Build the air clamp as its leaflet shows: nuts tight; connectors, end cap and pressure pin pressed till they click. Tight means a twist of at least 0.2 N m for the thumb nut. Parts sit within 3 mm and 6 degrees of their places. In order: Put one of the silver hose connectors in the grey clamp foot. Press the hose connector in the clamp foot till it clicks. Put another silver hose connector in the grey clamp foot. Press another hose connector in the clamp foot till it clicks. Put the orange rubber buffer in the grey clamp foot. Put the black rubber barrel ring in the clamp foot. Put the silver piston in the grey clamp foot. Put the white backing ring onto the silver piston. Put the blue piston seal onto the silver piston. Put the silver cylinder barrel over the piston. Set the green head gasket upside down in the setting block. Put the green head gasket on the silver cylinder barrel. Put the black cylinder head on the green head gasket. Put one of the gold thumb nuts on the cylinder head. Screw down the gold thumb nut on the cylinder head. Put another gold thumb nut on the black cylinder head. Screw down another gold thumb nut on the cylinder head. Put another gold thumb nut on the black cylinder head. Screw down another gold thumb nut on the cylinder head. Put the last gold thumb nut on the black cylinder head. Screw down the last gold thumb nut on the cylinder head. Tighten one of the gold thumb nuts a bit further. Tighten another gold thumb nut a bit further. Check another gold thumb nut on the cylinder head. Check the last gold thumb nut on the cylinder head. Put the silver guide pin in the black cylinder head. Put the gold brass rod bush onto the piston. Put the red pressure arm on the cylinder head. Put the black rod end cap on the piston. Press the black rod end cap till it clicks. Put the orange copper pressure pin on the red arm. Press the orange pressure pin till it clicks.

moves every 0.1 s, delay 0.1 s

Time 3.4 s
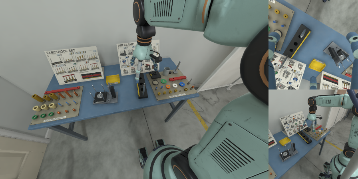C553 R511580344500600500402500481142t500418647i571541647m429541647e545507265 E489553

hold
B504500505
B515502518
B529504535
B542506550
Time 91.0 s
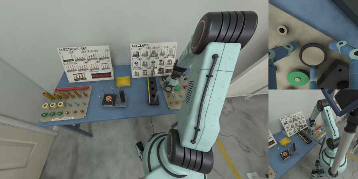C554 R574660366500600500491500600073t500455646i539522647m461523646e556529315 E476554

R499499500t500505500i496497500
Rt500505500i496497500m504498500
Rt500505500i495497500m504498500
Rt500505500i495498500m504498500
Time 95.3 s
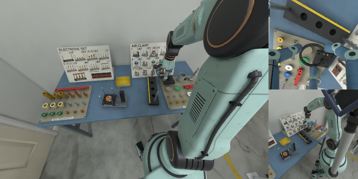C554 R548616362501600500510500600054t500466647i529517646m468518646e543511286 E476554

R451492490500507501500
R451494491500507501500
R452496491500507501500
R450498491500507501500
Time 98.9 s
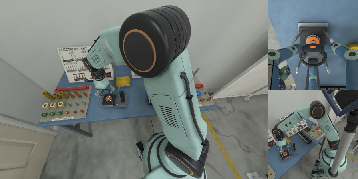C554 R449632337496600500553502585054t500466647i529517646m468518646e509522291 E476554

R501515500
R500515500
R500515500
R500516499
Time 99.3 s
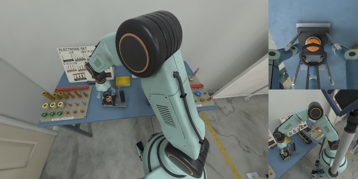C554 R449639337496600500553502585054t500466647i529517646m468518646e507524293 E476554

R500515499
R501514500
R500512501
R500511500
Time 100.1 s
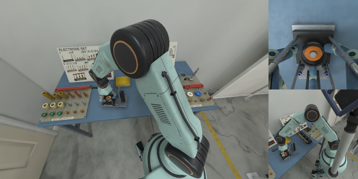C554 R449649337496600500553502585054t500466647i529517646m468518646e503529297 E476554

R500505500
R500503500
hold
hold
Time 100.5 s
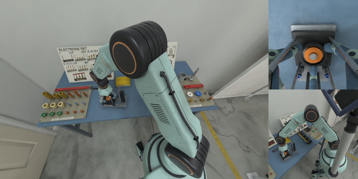C554 R449651337496600500553502585054t500466646i530516647m469519646e502530297 E476554

hold
R500501500
R500502500500500499500
R500502500
R499502499500500499500
R499503500i491496497m511491496
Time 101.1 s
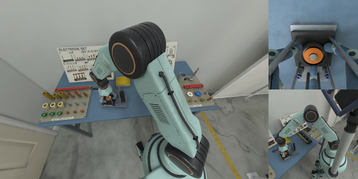C554 R449652337497600500553501585054t500466646i530516647m469519646e501530298 E476554

hold
R500502501m510491497
hold
R500502500
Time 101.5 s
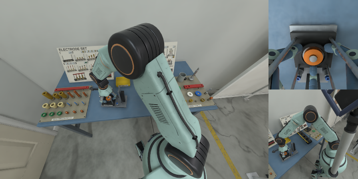C554 R449653337498600500553501585054t500466646i530517646m469518646e501531298 E476554

hold
R500501500
hold
R500501500
hold
Rt500507498i494496499m508494498
Rt500502500i498499500m503498500
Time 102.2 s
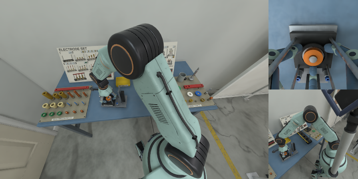C554 R449653337498600500553501585054t500466646i529517646m468518646e500531298 E476554

Rt500499500i501501500m499500500
Rt500497500i502502500m497502500
Rt500496500i504503500m495503500
Rt500492500i507504500m492504501
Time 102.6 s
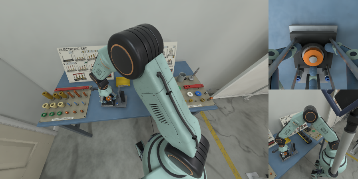C554 R449653337498600500553501585059t500462647i532519647m467519646e500531298 E476554

Rt500494500m492505501
Rm492505501
Rm493504500
Rm494504500
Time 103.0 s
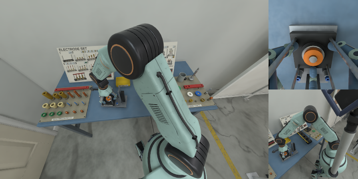C554 R449653337498600500553501585071t500457647i537522647m462522646e500531298 E476554

hold
R500500500
hold
Rm499500501
Rm504497501
Rm505497500
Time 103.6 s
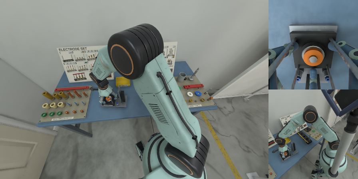C554 R449653337498600500553501585075t500456647i538522647m458524647e500531298 E476554

Rm505497500
hold
Rm506497499
R499499500m506496499
R499495500m507496499
R499489500m508495499
R500482500m503499500
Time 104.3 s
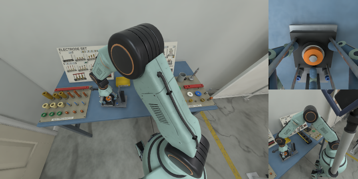C554 R449652337498600500553501585070t500456647i538522647m463521646e501530297 E476554

R501477499m499501500
R500472499m497502500
R498467499
R499465500
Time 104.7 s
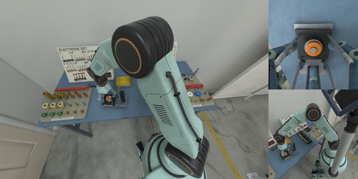C554 R449641337498600500552501585070t500456647i538522647m463521646e506525293 E476554

R500464500
R500462500
R499462500
R500468501
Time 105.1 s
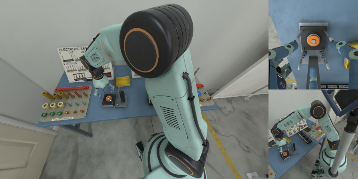C554 R448626337498600500553501585071t500456647i538522647m462522646e510521290 E476554

R501475501
R501486500
R500496500
hold
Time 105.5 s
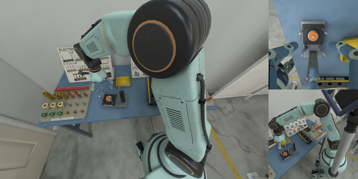C554 R449615337498600500553501585071t500456647i538522647m462522646e513518287 E476554

hold
R507500502500502500500t500505500i496497500m504498500
R515500504500503500500
R525499507500504500500t500505500i496497500m504498500
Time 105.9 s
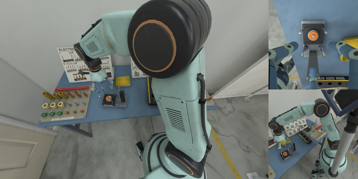C554 R450615337498600500554501584069t500457647i537521647m463522646e514518287 E476554

R533499508499506500500t500504500i496498500m504498500
R541498511500508499500
R547497513500509499500t500506499i492496498m507495499
R549496513500510499500t500502500i497499500m501499500
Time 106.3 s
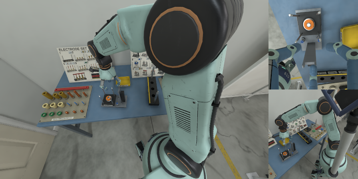C554 R464615341498600500561501579058t500463647i532518647m468519646e521515286 E476554

R549497512500510499500t500499500i501501500
R549498513500509499500
R550497514500509499500
R550496513500510499500i501500500
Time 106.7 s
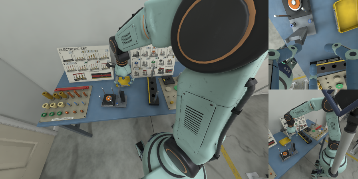C554 R485614347498600500572501570055t500464647i531518646m469518646e530511283 E476554

R549496512500510499500
R549496514500509498500
R549496517500509498500
R550496517500510499500
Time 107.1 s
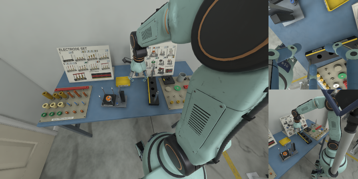C554 R507612353498600500581501558056t500464647i531518646m469518646e536510280 E476554

R552497516500510499500
R551497515500509498500
R550498515500509498500
R549501516500509499500
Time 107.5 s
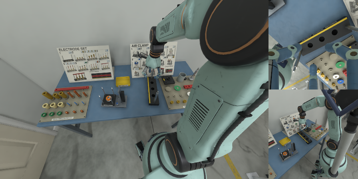C554 R532610361499600500590501544056t500464647i531518646m469518646e541510283 E476554

R548504516500509499500
R549505517500509499500
R551505517500509499500
R551505517500509499500
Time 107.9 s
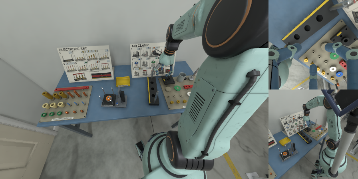C554 R551611367499600500594501533056t500464647i531518646m469518646e544512289 E476554

R549505517500508499500
R548505517501508499500
R547504516501509499500
R547504515500509499500
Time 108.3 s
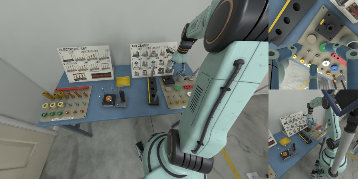C554 R573613374499600500598501520056t500464647i531518646m469518646e551516298 E476554

R548504516500508499500
R549504517500508499500
R549505518501509499500
R550505518501509499500
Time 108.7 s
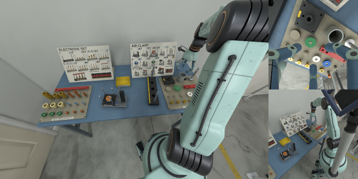C554 R597615382499600499600501506056t500464647i531518646m469518646e564526309 E476554

R549503517500508499500
R547503516500508499500
R542504514501508499500
R535503512501506499500
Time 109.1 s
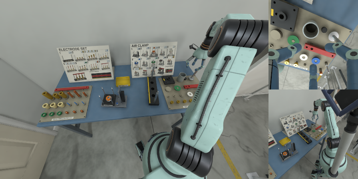C554 R616617389500600499600500494056t500464647i531518646m469518646e574534316 E476554

R531502510500505500500
R526501509500505500500
R521501508501504499500
R516501506501503499500
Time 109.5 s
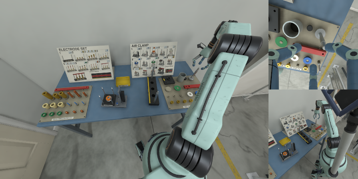C554 R630617394499600499599500485056t500464647i531518646m469518646e583545321 E476554

R512501504
R507501502500501500500
hold
hold
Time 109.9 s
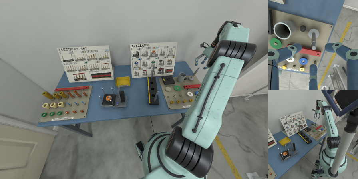C554 R635618395500600500598500482056t500464647i531518646m469518646e587551323 E476554

hold
R499505502t500512500i490495500m510494500
R498511503
R498518502t500501500i498499500m502499500
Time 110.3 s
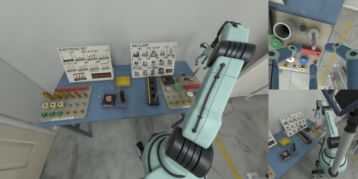C554 R635619396500600500598500482045t500470647i527516647m473515646e587551324 E476554

R499523501t500504498i493496498m506496498
R500526500t500502500i498499500m501499500
R500527500t500507499i494496499m506497499
R500526501t500507498i493495497m508496497
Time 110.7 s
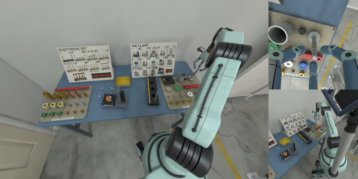C554 R634628396500600500598500482034t500475646i522513646m478512646e587553325 E476554

R501523501t500499501i501500501m499501501
R501518500t500497502i502502502m497501502
R501513500m496502502
R500510500t500499500
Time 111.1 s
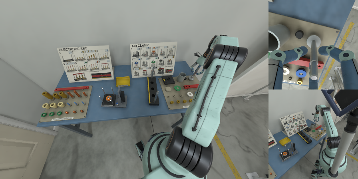C554 R635638396500600500598500482030t500477646i520511646m480512646e588556326 E476554

R500508500
hold
hold
hold
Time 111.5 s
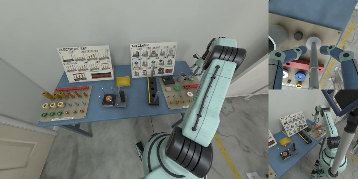C554 R635642396500600500598500482032t500476646i521512647m479512646e588557327 E476554

hold
R501500499t500505500i495497500m504498500
R502500499
Rt500505500i495497499m504498500
Rt500505500i495497499m504498500
